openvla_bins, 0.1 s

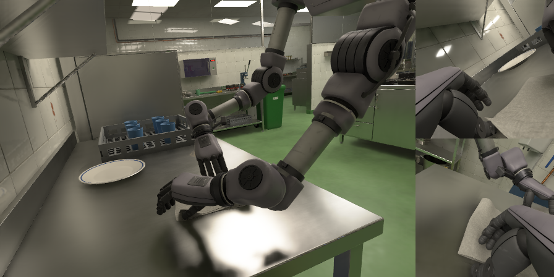R 46 116 726, 31 93 21, 9 19 -98, 31, tips 15 23 125, 23 70 125, 5 70 125, -13 70 122, -33 71 110. L -66 163 557, -40 76 52, 81 56 -19, 28, tips 14 -28 125, 23 -70 127, 5 -72 126, -13 -73 123, -33 -72 110. Base. Camera 320, -10 -96 -25

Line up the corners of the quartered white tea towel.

128 128 128 128 128 128 84 128 128 128 128 128 128 128 128 128 128 128 128 128 128 128 128 128 127 128 128 128 130 128 128 128 128 127 127 128 128 128 128 128 128 128 126 128 128 128 128
